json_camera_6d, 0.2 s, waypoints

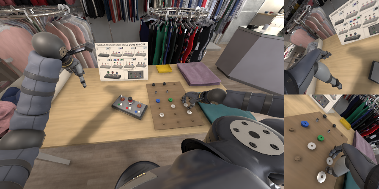R 298 68 639, 0 67 74, -24 -72 65, 37, tips 15 21 125, 24 73 125, 6 72 125, -10 40 66, -21 39 60. L -305 -83 490, 0 67 74, 47 65 -59, 96, tips 15 12 123, 21 -106 124, 4 -106 125, -13 -107 122, -28 -104 102. Base. Camera 544, 0 -67 -74
{"right": {"position": [0.298, 0.068, 0.639], "rotation": [-0.971, 0.178, -0.163, -0.241, -0.717, 0.654], "gripper": 0.037, "thumb": [0.015, 0.021, 0.125], "index": [0.024, 0.073, 0.125], "middle": [0.006, 0.072, 0.125], "ring": [-0.010, 0.040, 0.066], "little": [-0.021, 0.039, 0.060]}, "left": {"position": [-0.305, -0.083, 0.490], "rotation": [0.881, -0.349, 0.318, 0.472, 0.651, -0.594], "gripper": 0.096, "thumb": [0.015, 0.012, 0.123], "index": [0.021, -0.106, 0.124], "middle": [0.004, -0.106, 0.125], "ring": [-0.013, -0.107, 0.122], "little": [-0.028, -0.104, 0.102]}, "base": [0.000, 0.000, 0.000]}

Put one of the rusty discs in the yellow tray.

{"right": {"position": [0.298, 0.064, 0.634], "rotation": [-0.971, 0.178, -0.162, -0.241, -0.717, 0.654], "gripper": 0.037, "thumb": [0.015, 0.020, 0.125], "index": [0.024, 0.072, 0.125], "middle": [0.006, 0.072, 0.125], "ring": [-0.010, 0.040, 0.066], "little": [-0.021, 0.039, 0.059]}, "left": {"position": [-0.305, -0.083, 0.490], "rotation": [0.881, -0.349, 0.318, 0.472, 0.651, -0.594], "gripper": 0.096, "thumb": [0.015, 0.012, 0.123], "index": [0.021, -0.106, 0.124], "middle": [0.004, -0.106, 0.125], "ring": [-0.013, -0.107, 0.122], "little": [-0.028, -0.104, 0.102]}, "base": [0.000, 0.000, 0.000]}
